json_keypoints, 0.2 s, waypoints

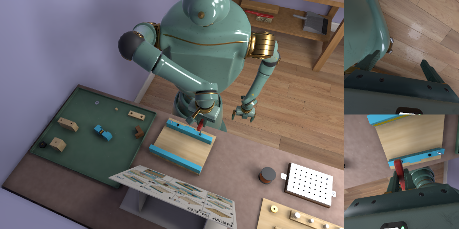R 419 39 975, -1 0 -100, -29 -96 0, 15. L 21 302 416, 0 0 -100, 0 100 0, 110. Base. Camera 946 33 1871, -52 -12 -85, -17 99 -3
{"right": {"points": [419.9, 38.2, 1095.3, 424.2, 55.2, 975.3, 414.0, 21.9, 975.3]}, "left": {"points": [21.5, 302.0, 536.0, 21.3, 367.0, 416.0, 21.3, 237.0, 416.0]}, "base": [0.0, 0.0, 0.000]}

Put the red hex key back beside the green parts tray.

{"right": {"points": [420.5, 38.1, 1094.8, 422.2, 48.1, 974.9, 415.0, 29.5, 974.9]}}
